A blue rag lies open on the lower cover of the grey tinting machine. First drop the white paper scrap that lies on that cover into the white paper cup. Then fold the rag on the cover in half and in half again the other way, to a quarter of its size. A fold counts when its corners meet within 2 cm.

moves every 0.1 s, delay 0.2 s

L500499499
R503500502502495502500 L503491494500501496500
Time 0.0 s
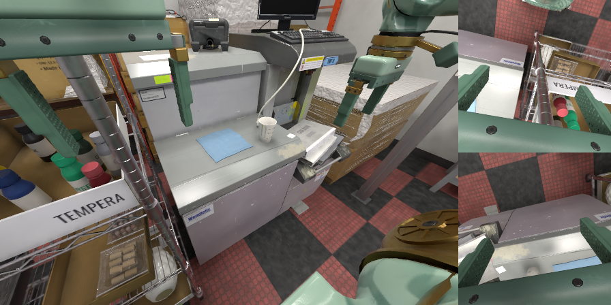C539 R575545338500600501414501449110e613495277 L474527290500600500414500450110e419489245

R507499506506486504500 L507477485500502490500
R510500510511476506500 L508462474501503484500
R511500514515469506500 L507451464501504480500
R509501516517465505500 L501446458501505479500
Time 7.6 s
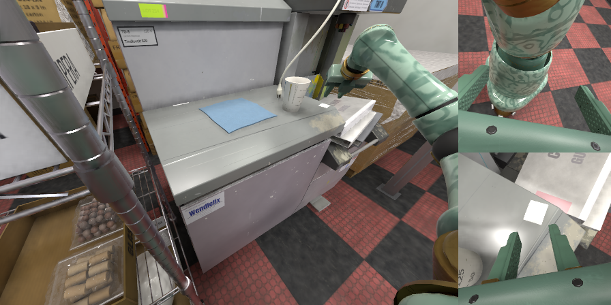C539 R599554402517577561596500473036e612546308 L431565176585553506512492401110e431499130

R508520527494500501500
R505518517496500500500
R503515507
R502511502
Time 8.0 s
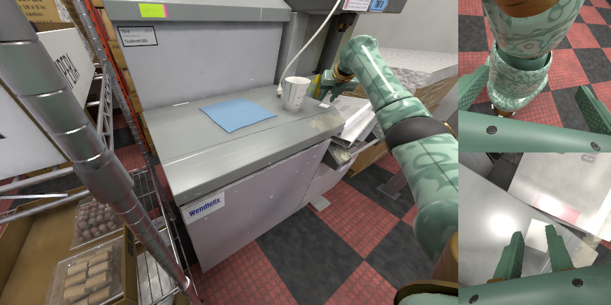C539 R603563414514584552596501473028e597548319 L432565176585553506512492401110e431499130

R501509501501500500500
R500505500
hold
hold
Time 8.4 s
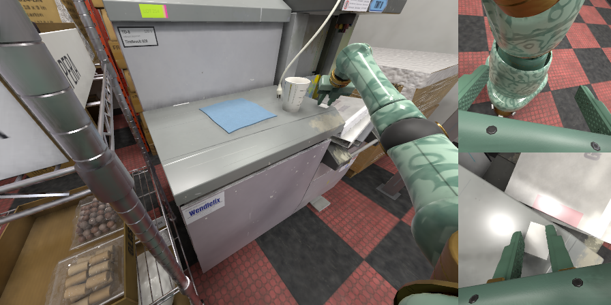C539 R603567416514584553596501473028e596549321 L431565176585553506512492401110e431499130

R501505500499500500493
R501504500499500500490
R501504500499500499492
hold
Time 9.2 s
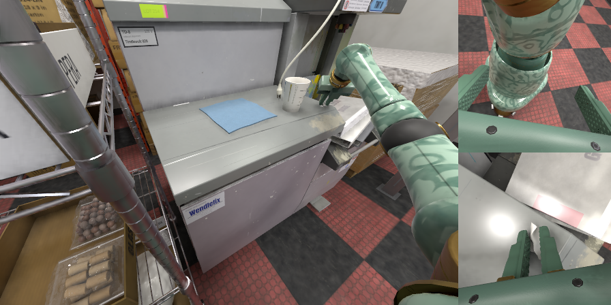C539 R603567416515584553596500473008e596549320 L432565176585553506512492401110e431499130

hold
hold
hold
hold
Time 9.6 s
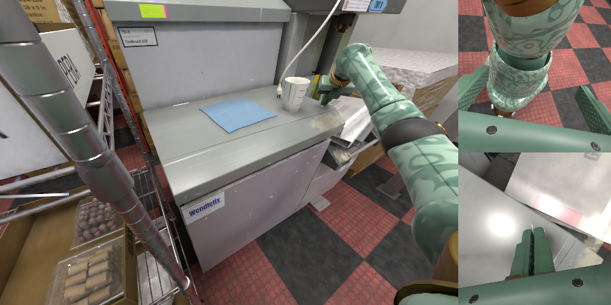C539 R603567415515584553596500473002e596549320 L432565176585553506512492401110e431499130

hold
hold
hold
hold
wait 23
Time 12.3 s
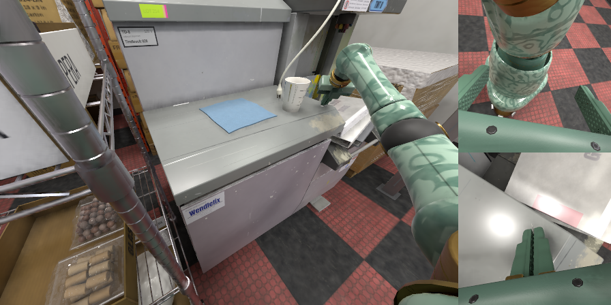C539 R603567415515584553596500473002e596549320 L432565176585553506512492401110e431499130

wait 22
R500502500
R499490500
R498476500500500500500
R496459499
R495449498501500499500
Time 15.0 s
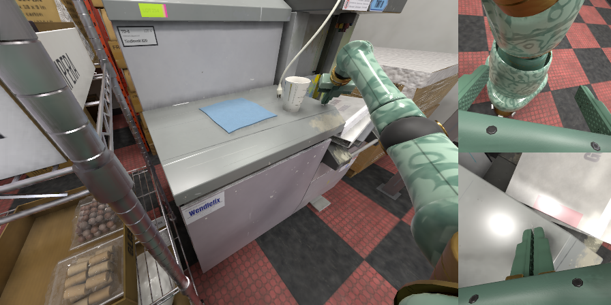C540 R603564415515584552596500473002e595548320 L432565176584553506512492401110e431499129

R493446498
R491447497501500499500
R481453495501499500500
R471460493501497500500
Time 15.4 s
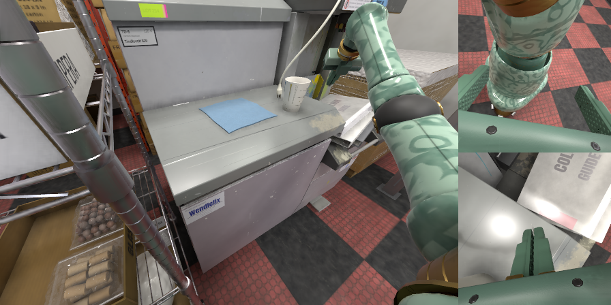C539 R600544415514584553596500474002e589538324 L432565176585553506512492401110e431499130

R460474491501493499500
R452486489501490499500
R449496489501490500500
R450501488500490500500
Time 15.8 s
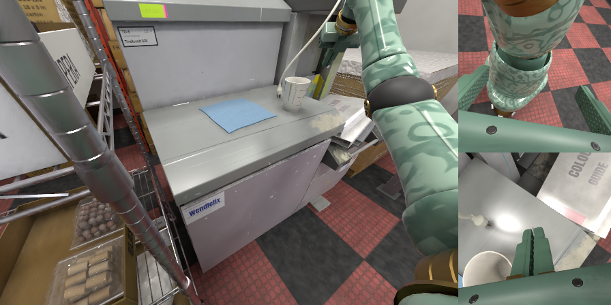C539 R586530412511583555598500481002e581531327 L432565176585553506512492401110e431499130

R456503489500492501500
R465503492500494501500
R480502495500496501500
R493501498
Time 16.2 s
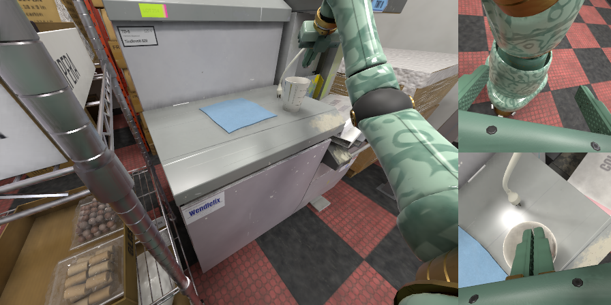C539 R567530407504582558600500493002e578537328 L432565176585553506512492401110e431499130

hold
hold
R500506500
R501513500
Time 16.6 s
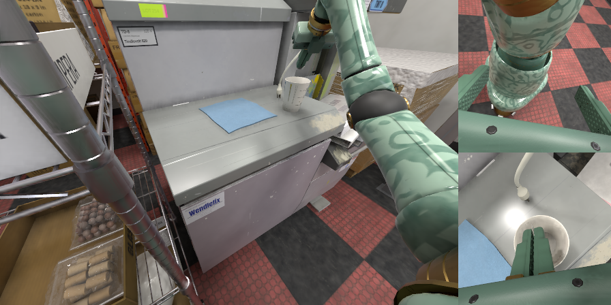C539 R564530407502582557600500495002e577538329 L432565176585553506512492401110e431499130

R502520500
R502523500
R502521500
R501516499499499500512
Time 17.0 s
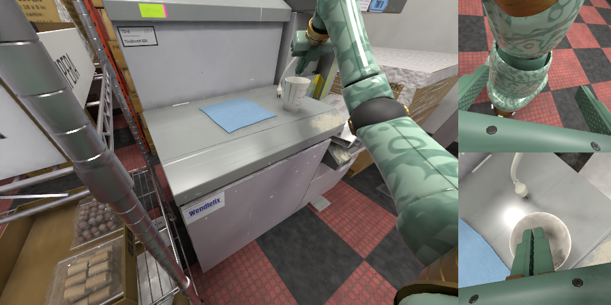C539 R564535407503582557600500495002e579542328 L432565176585553506512492401110e431499130

R501509499
R500502499500500500500
hold
R500500500500500500514
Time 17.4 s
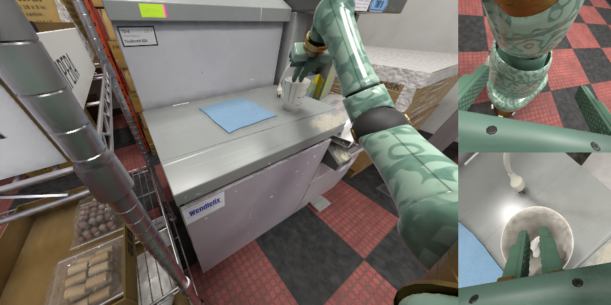C539 R564542407502582557600500496014e582546327 L432565176585553506512492401110e431499130

R501500500
hold
hold
hold
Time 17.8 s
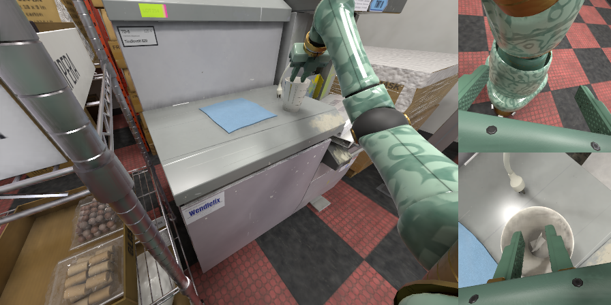C539 R564542407502582557600500496028e582546327 L432565176585553506512492401110e431499130

hold
R500490497
R499480493
R496475486500498500500
R492478479501494500500
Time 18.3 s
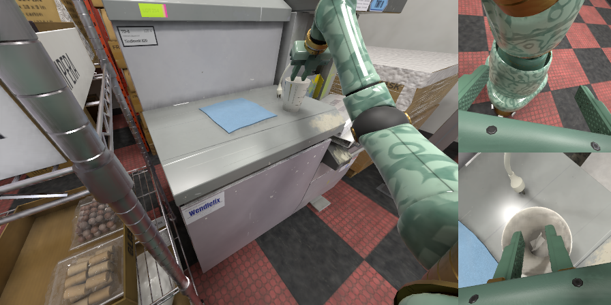C539 R564539406502582557600500496028e582546327 L432565176585553506512492401110e431499130

R487488472501489500500
R483498467501486501500
R481507465501484501500
R482513466501484501500
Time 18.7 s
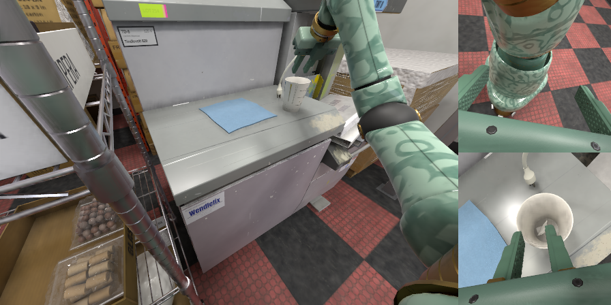C539 R560532397496581559600500507028e584543326 L432565176585553506512492401110e431499130

R483521467501489501500
R485527468500494501500
R488528473500496501500
R491524480
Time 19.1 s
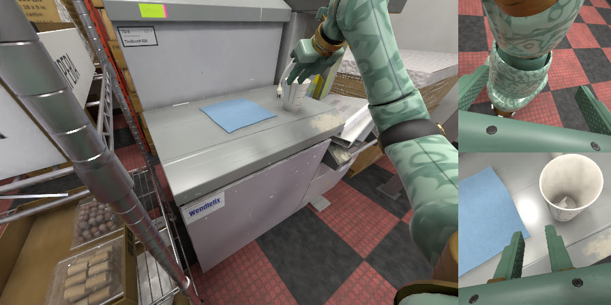C539 R553537384486579559597500524028e595549321 L432565176585553506512492401110e431499130

R495515489
R498505496499499500500
hold
hold
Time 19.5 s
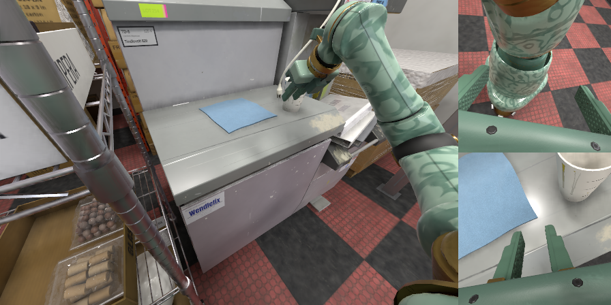C539 R549546376483579559596500527028e602553316 L432565176585553506512492401110e431499130

R497506507501501500500
R493511515501502500500
R489517522502504501500
R487519526503505501500
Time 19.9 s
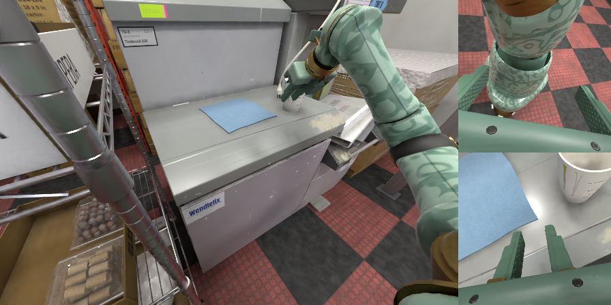C539 R548548378484579560596500527028e601554316 L432565176584553506512492401110e431499130

R486521528503505501500
R486521529503504500500
R488520526504504500500
R490519520503504500500
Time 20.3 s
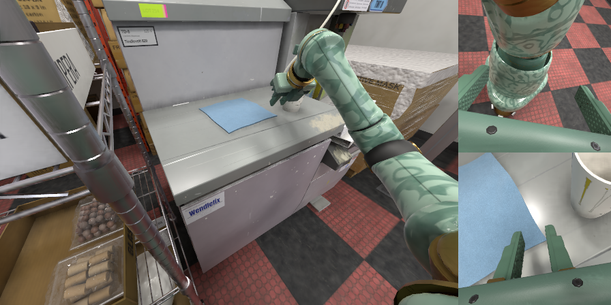C539 R543555388486577562598500521028e593561320 L432565176585553506512492401110e431499130

R494517512502502501500
R498514505
R500510501
R500507500
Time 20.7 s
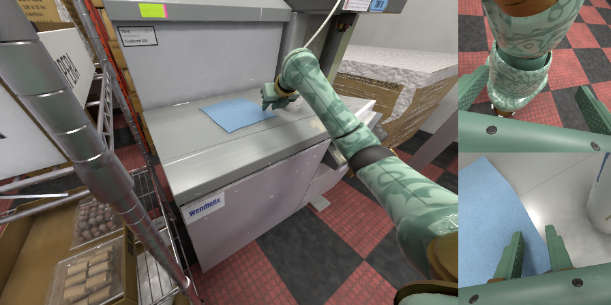C539 R539565397489575565599500517028e586567321 L432565176585553506512492401110e431499130

R500505500
hold
R500504500
hold
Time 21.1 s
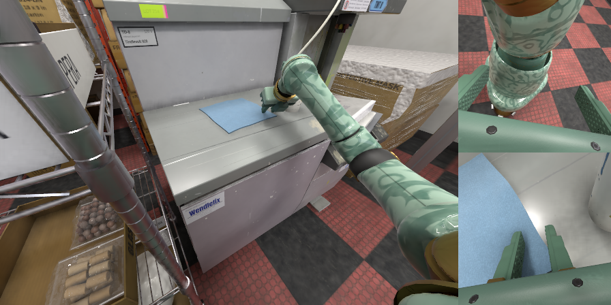C539 R539566397488574566599501516028e587568320 L432565176585553506512492401110e431499130

R500504500499500499493
R499504500
R498504500499500499494
R497503499
R496503499499500499494
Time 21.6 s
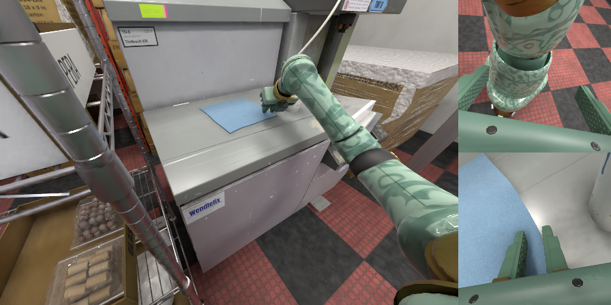C539 R539566397488574566599501516014e587568320 L432565176585553506512492401110e431499130

R496503499
R496503500499500500495
R496503500
R496503499
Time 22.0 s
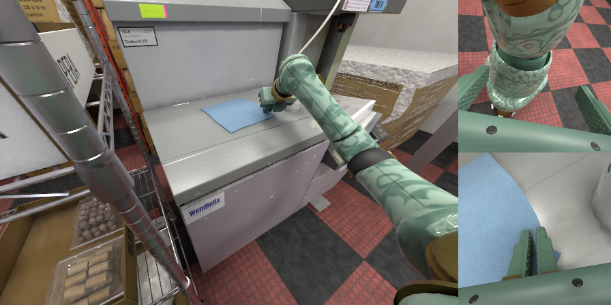C539 R538566397489574566599500516007e586568321 L432565176585553506512492401110e431499130

Re496504500
R498502500
R497493499
R495481497500500499500
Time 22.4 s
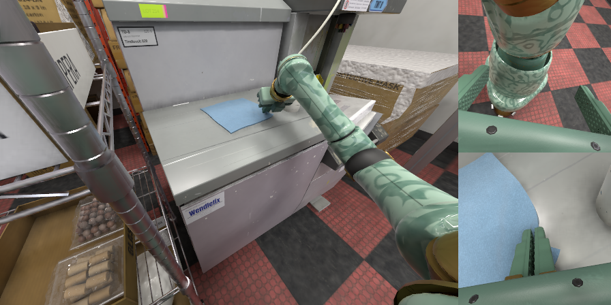C539 R537566397489574566599500516003e585569321 L432565176585553506512492401110e431499130

R491468493500502496500
R486462489499503494500
R480464485498505493500
R475469482498505492500e475466514
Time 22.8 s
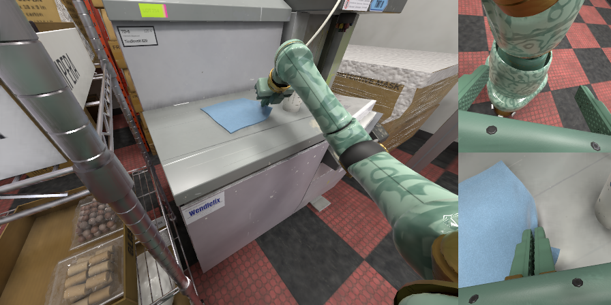C539 R534559395491575566599498515003e581565324 L432565176584553506512492401110e431499130

R471476479498505491500e483458510
R470484477498504492500e489454507
R474493479499503495500e493463503
R479500483499502498500e495476501
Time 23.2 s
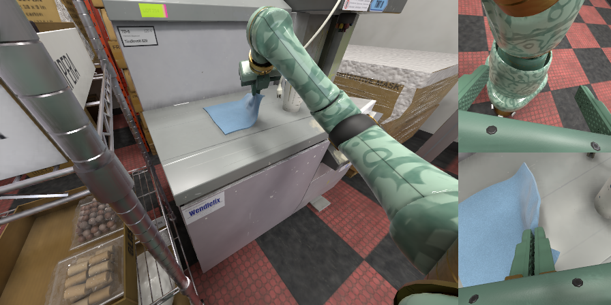C539 R524547388504577564599487509003e571551329 L432565176585553506512492401110e431499130

R488501490e497487500
R496501496
hold
hold
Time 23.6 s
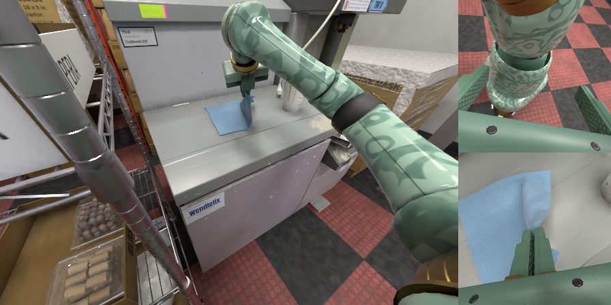C539 R515546381510577562598482506003e569539330 L432565176585553506512492401110e431499130

hold
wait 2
R493502494500504500500
R486505488500507500500e493480500
R479510482500510499500e489472499
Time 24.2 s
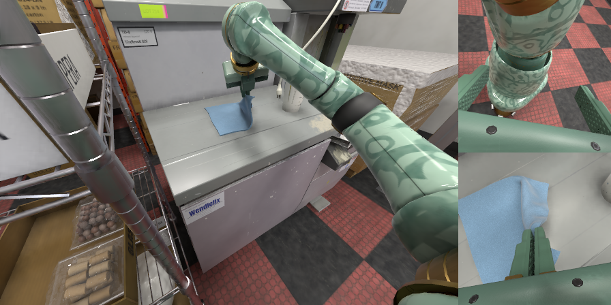C539 R515546381510578562598483505003e569539330 L431565176585553506512492401110e430499130

R477515480500511500500e482473499
R478521480500511500500e480480499
R481525483500510500500e481489499
R486525487500507500500
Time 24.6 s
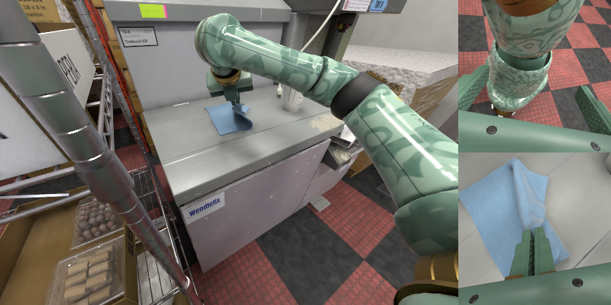C539 R506551374519577560598483491003e564530330 L432565176585553506512492401110e431499130

R491521491499504501500
R496517495
R498512498
R499506499
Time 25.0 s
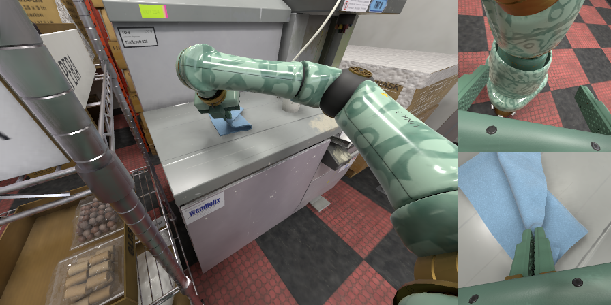C539 R500562369525578558597483482003e557528330 L432565176585553506512492401110e430499130

hold
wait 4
R501499499
hold
hold
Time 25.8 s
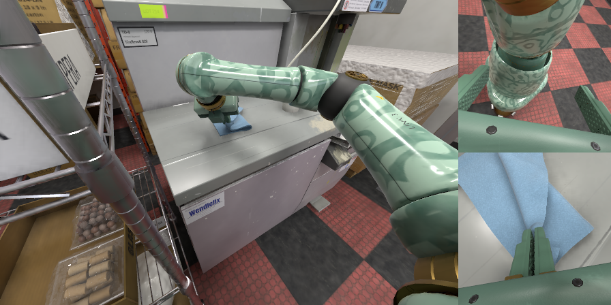C539 R500564369524578558597483482003e557530331 L431565176585553506512492401110e431499130

hold
R500498500501500500510
R500497500501500500523
R501496499
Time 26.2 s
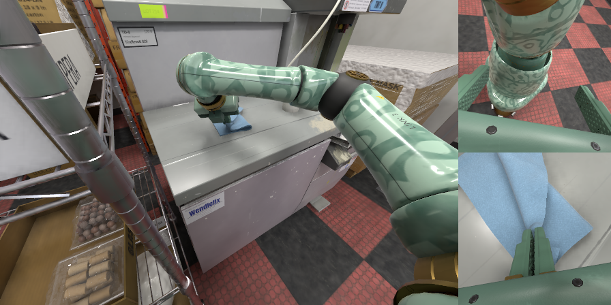C539 R500564369524578558597483482006e557530330 L431565176585553506512492401110e431499130

R501495499
R499490498
R497484498499501500500
R499476498496501499500
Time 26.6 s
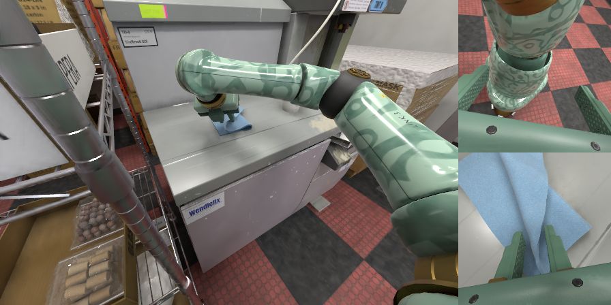C539 R500563369524578558597483482026e557529330 L431565176585553506512492401110e430499130

R504472500493501499500e497474494
R511474507491499501500e506480495
R517480515491496503500e515497499
R521488522494490506500e524514503
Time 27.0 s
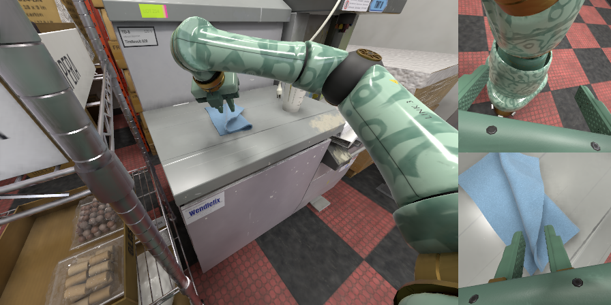C539 R500552369525581552597481483026e555521329 L432565176585553506512492401110e431499130

R522495526499486508500e532527504
R523497528501484509500
R523498528502484509500
R521498525502487508500
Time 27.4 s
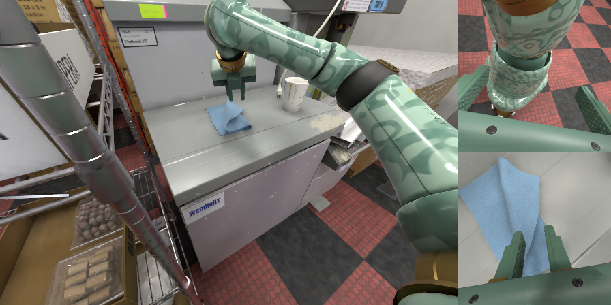C539 R509548378509586550599490499026e565525329 L431565176585553506512492401110e431499130

R516498518502490506500
R509498510501494503500
hold
hold
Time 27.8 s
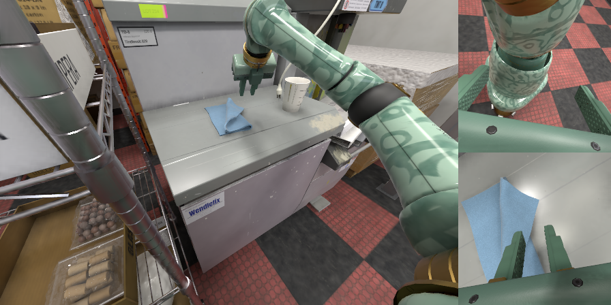C539 R517547388492585552599500517026e575535329 L431565176585553506512492401110e431499130

hold
R499507507
R498515516499500500500
R496523525
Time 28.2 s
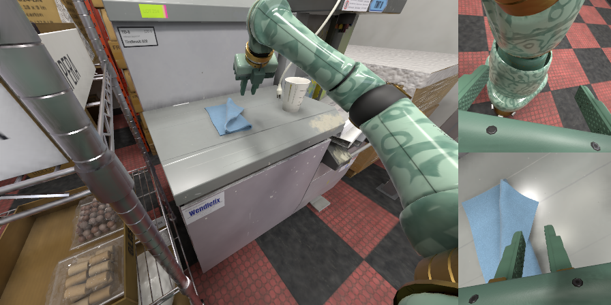C539 R517547388491585552598500517026e576535329 L432565176585553506512492401110e431499130

R495526529499500500500
R495527529499501500500
R495526526499501500500
R497522517
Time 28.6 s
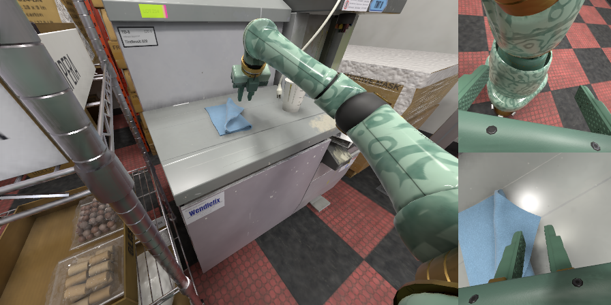C539 R515557399491586550599500517026e571539330 L432565176585553506512492401110e431499130

R499517507
R500512502
R500509500500500500500
hold
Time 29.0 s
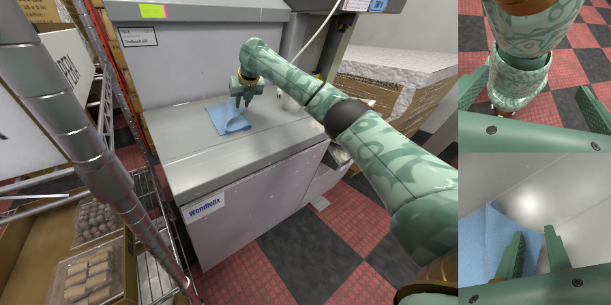C539 R514566405492587549599500516026e566543331 L432565176585553506512492401110e431499130

hold
hold
R500503499500500500495
R499503499500500500490
R498503499
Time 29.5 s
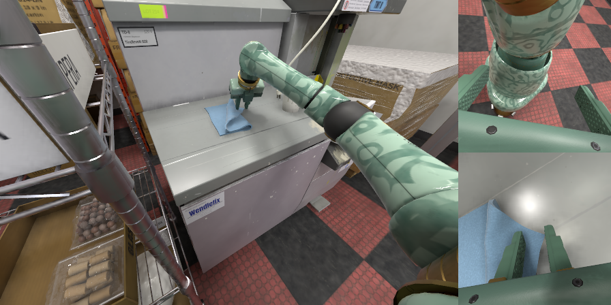C539 R514567405492587549599500516026e566544331 L431565176585553506512492401110e431499130

R498503499499500499492
R497502499
R498502499500500500495
R497503498
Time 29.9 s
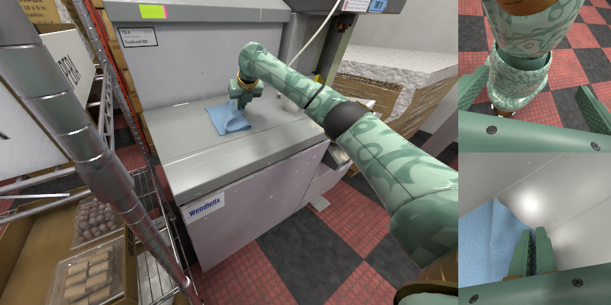C539 R514567405491586550599501516006e566545331 L431565176585553506512492401110e430499130

hold
hold
R498501499
R496492498
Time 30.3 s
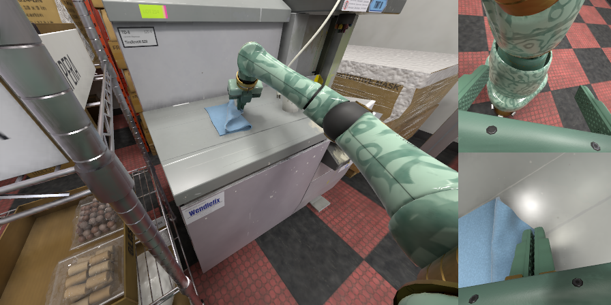C539 R513567405492586550599500516003e566545331 L431565176585553506512492401110e430499130

R493482497500500499500
R487471495502500498500
R480466494505500497500
R473469494506500497500
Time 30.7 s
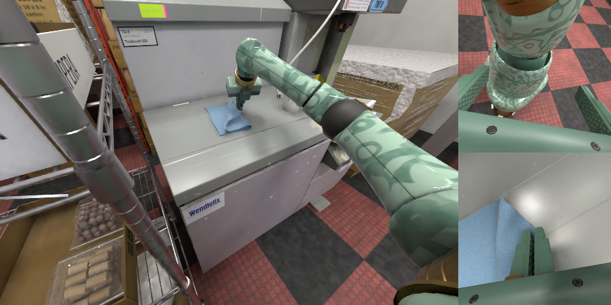C539 R511564404492586550599500516003e564543331 L432565176585553506512492401110e431499130

R468475495507499496500
R464485498509499495500
R462495501510499495500
R464509505509499495500
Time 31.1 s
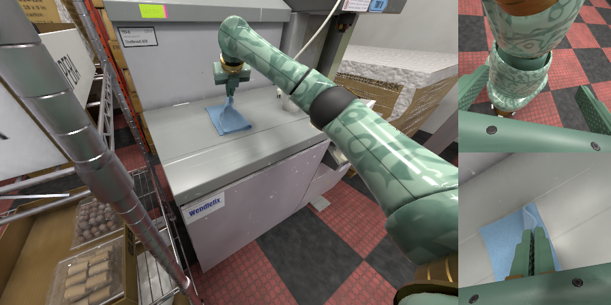C539 R502553402495584555599495516003e554536331 L432565176585553506512492401110e431499130

R469519507508499496500
R478522506506499498500
R487520505503499499500
R493516504502499499500
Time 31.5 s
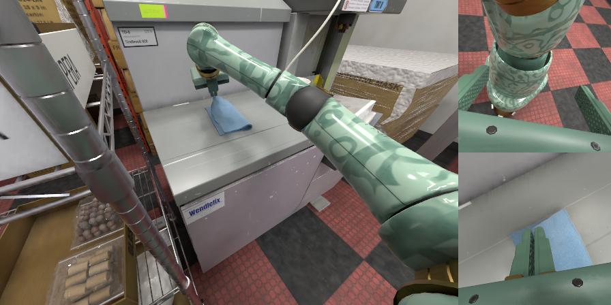C539 R486555404501576565598485516003e541537330 L432565176585553506512492401110e431499130

R496513502
R498507501
hold
hold
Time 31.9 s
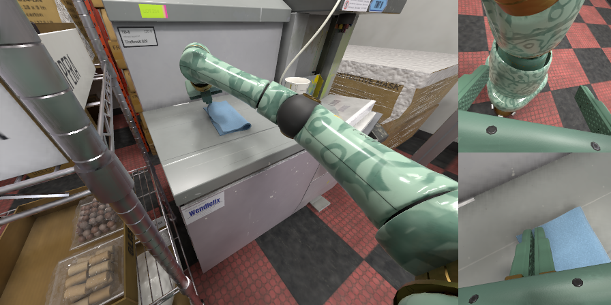C539 R482562406502573568597483516003e538540329 L432565176585553506512492401110e431499130

hold
R501499499500500500510
R501498499500500500523
hold
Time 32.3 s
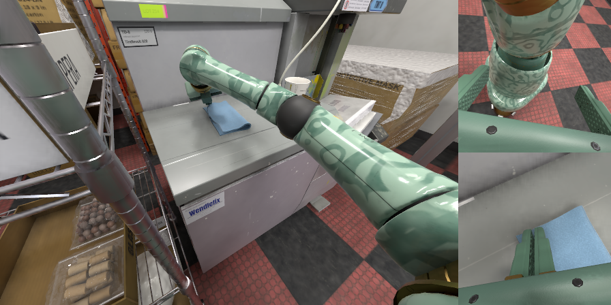C539 R481563406502573568597483516006e538541329 L432565176585553506512492401110e431499130

R500496500
R500490500
R501482499
R504476495500502501500
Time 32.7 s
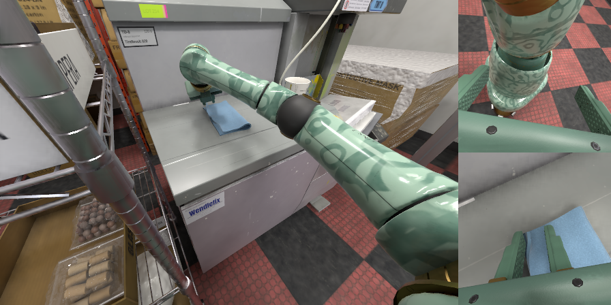C539 R482562406502573568597483516026e538540329 L432565176585553506512492401110e431499130

R507475489499506502503
R513479481496514506500e504487501
R517487474494522510500e507490501
R521492469493526512500e510493502
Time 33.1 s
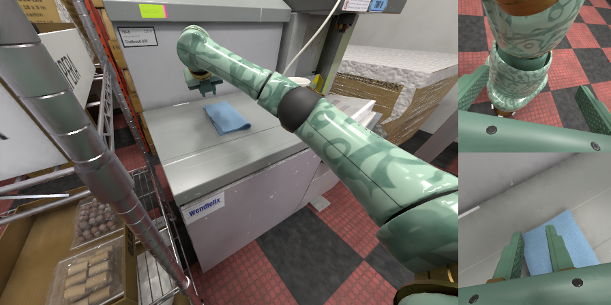C539 R483552403504574567598486511029e537536329 L432565176585553506512492401110e431499130

R523494467492527512500e513492502
R523494465492528512500e516488501
R523494465492528511504e519481500
R523494465492527511500e523471498
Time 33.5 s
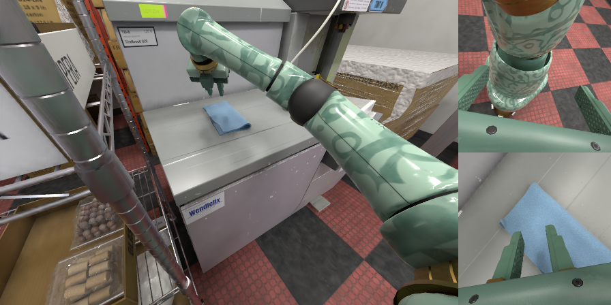C539 R491549391512581558598500480029e543533330 L432565176585553506512492401110e431499130

R523494465492527511500e528465494
R523494464491528512500
R522494464491528512500
R521494464491528512500
